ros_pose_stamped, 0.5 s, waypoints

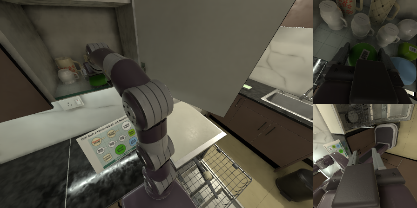R 288 -404 1097, 1 70 -71, -1 -71 -70, 42. L -29 671 1480, -15 78 -60, 98 19 0, 86. Base. Head 60 40. Camera -18 74 1711, 38 66 -64, 87 -50 0
right_pose: {position: {x: 0.2885, y: -0.4040, z: 1.0972}, orientation: {x: -0.925, y: 0.006, z: -0.005, w: 0.379}}
right_gripper: {position: 0.0419}
left_pose: {position: {x: -0.0294, y: 0.6712, z: 1.4797}, orientation: {x: -0.569, y: -0.692, z: -0.282, w: 0.344}}
left_gripper: {position: 0.0863}
base: {forward: 0.0000, left: 0.0000, turn_left: 0.000}
head: {pan: 1.047, tilt: 0.699}

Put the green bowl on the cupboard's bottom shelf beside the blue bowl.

right_pose: {position: {x: 0.2885, y: -0.4044, z: 1.0971}, orientation: {x: -0.925, y: 0.006, z: -0.005, w: 0.379}}
left_pose: {position: {x: -0.0303, y: 0.6720, z: 1.4750}, orientation: {x: -0.569, y: -0.692, z: -0.283, w: 0.344}}
left_gripper: {position: 0.0816}
base: {forward: 0.0000, left: -0.0001, turn_left: 0.000}
head: {pan: 1.046, tilt: 0.698}
